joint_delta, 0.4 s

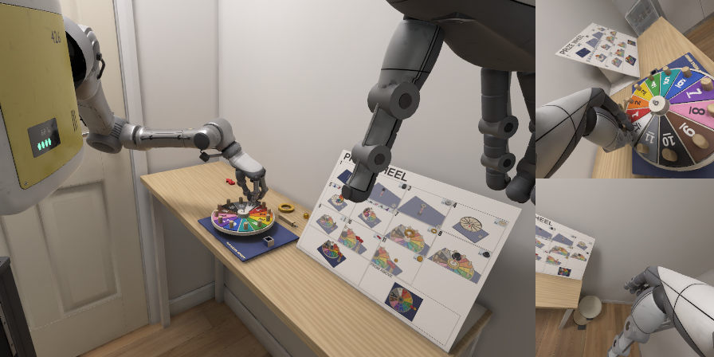R joints 46 83 -12 118 -101 91 -138, 514 -333 438, 0 0 -100, 100 0 0, 104, tips 9 -10 133, 25 112 135, 7 113 135, -11 113 131. L joints -11 50 -6 124 45 -57 -13, 482 408 70, 15 12 -98, -80 60 -5, 1, tips 17 -42 134, 26 -58 135, 6 -62 135, -11 -47 60. Torso joints 823. Base. Camera 359 -525 519, 17 91 -38, 99 -16 5

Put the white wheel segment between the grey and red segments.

L515521510461618508482499t499496498i499502499m500504498r500501500 B500500500
